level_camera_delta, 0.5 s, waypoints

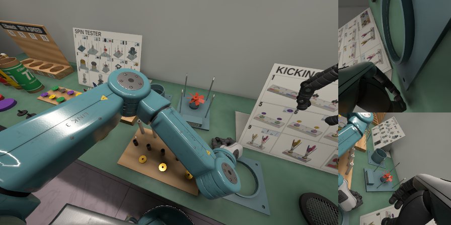R 297 166 148, 0 100 0, -48 0 87, 30, tips 15 25 124, 21 69 125, 4 70 125. L 193 407 206, -7 60 79, -100 0 -9, 5, tips 15 -32 125, 16 -59 126, 7 -44 67. Base. Head 12 49. Camera 425, 0 76 65, 100 0 0

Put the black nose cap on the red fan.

R500501501500500500501t500500500i500499500m500500500 L500504500500500500495t500494498i501506498m500500501 B500500500
